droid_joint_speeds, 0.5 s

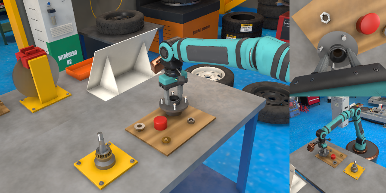R joints -6 18 85 0 78 9, 829 81 71, -1 0 -100, 5 100 0, 52. Camera 31 674 689, 75 -43 -51, -53 -85 -7

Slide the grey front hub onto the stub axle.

[-0.19, -0.06, -0.13, -0.01, 0.18, 0.19, 0.62]
